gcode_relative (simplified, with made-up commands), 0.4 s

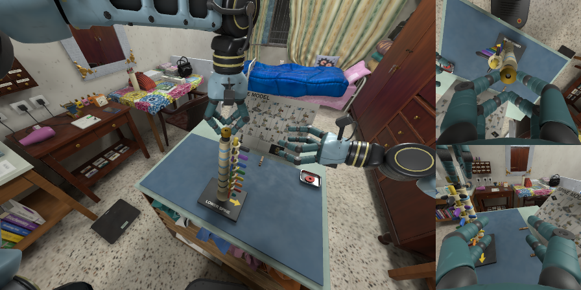R 475 -161 301, 52 81 -27, 84 -54 0, 62, tips 19 -39 131, 19 39 131, -19 39 131, -19 -39 131. L 446 21 362, 0 0 -100, -8 100 0, 19, tips 19 17 130, 19 -18 130, -19 -5 126, -19 4 126. Base. Camera 136 8 583, 73 8 -68, 11 -99 0

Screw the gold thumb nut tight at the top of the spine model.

T1 G91 G1 X0.3 Y0.1 Z-0.1 A0.0 B0.0 C0.0 S62.1
T2 G91 G1 X-8.0 Y-13.2 Z-0.4 A0.1 B-0.1 C-51.0 S3.7
T2 M100 (thumb) 0.2 1.1 1.1
T2 M100 (index) 0.0 -1.0 1.0
T2 M100 (middle) 0.0 -1.0 1.0
T2 M100 (ring) 0.0 2.0 1.2
